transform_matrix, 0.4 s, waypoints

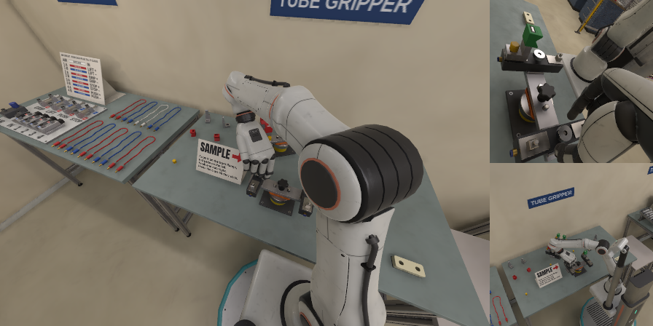R 394 280 155, 0 -1 -100, -70 -72 1, 28, tips 20 32 177, 23 100 178, 9 62 97, -14 59 84, -31 58 76. Base. Camera 13 187 643, 61 24 -76, 38 -93 0
matrix: 0.716 -0.698 0.001 0.394 -0.698 -0.716 -0.010 0.280 0.008 0.006 -1.000 0.155; gripper: 0.028; thumb: 0.020 0.032 0.177; index: 0.023 0.100 0.178; middle: 0.009 0.062 0.097; ring: -0.014 0.059 0.084; little: -0.031 0.058 0.076
base: 0.000 0.000 0.000

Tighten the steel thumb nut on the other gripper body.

matrix: 0.895 -0.447 0.001 0.395 -0.447 -0.895 -0.008 0.280 0.004 0.006 -1.000 0.169; gripper: 0.031; thumb: 0.021 0.030 0.177; index: 0.022 0.102 0.178; middle: 0.009 0.062 0.104; ring: -0.014 0.058 0.092; little: -0.030 0.057 0.082
base: 0.000 -0.001 0.000
